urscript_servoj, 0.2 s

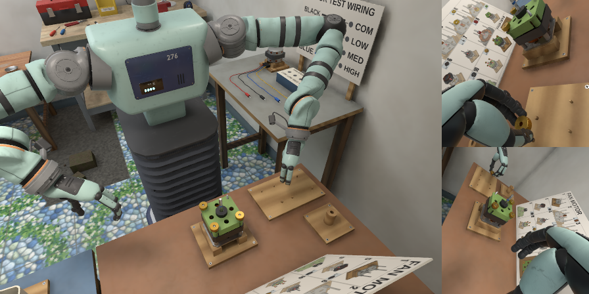R joints 42 86 -27 121 122 -70 3, 423 -252 212, 0 0 -100, 51 86 0, 65, tips 12 1 104, 20 78 105, 5 79 105. L joints 65 83 -80 125 68 -38 40, 431 223 82, 0 0 -100, -75 67 0, 14, tips 13 -26 105, 20 -53 105, 5 -52 105. Torso joints 245. Base. Camera 833 -146 664, -69 30 -66, 43 90 -5
servoj([0.7283, 1.4984, -0.4668, 2.1154, 2.1228, -1.2242, 0.0474]) # right
rq_move(50) # right
set_thumb([0.012, 0.001, 0.104]) # right
set_index([0.020, 0.078, 0.105]) # right
set_middle([0.005, 0.079, 0.105]) # right
servoj([1.1419, 1.4558, -1.3912, 2.1831, 1.1887, -0.6678, 0.7016]) # left
rq_move(211) # left
set_thumb([0.013, -0.026, 0.105]) # left
set_index([0.020, -0.053, 0.105]) # left
set_middle([0.005, -0.052, 0.105]) # left
set_torso([0.245])
set_base([0.000, 0.000, 0.0000])

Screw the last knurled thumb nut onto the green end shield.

servoj([0.7289, 1.4970, -0.4676, 2.1137, 2.1228, -1.2250, 0.0469]) # right
set_index([0.020, 0.079, 0.105]) # right
set_middle([0.005, 0.078, 0.105]) # right
servoj([1.1494, 1.3800, -1.3267, 2.2534, 1.0819, -0.8982, 1.0920]) # left
rq_move(254) # left
set_thumb([0.013, -0.037, 0.102]) # left
set_index([0.019, -0.046, 0.104]) # left
set_middle([0.005, -0.049, 0.104]) # left
